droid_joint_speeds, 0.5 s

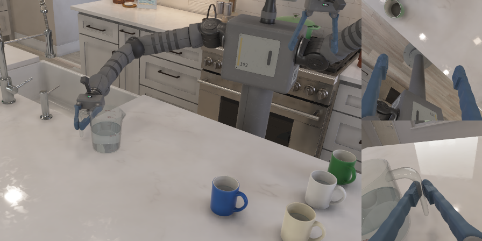R joints 57 64 -68 78 -22 10 -84, 753 -429 87, 91 36 -21, 35 -93 -5, 2. L joints 148 44 -108 92 -106 145 -162, 417 262 429, 0 -1 -100, 46 -89 0, 124. Camera 1703 436 789, -79 -39 -47, -46 88 6

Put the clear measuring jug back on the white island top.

[0.35, 0.08, -0.35, 0.06, 0.11, 0.01, 0.15, 1.00, 0.00, 0.00, 0.00, 0.00, 0.00, 0.00, 0.00, 0.00]
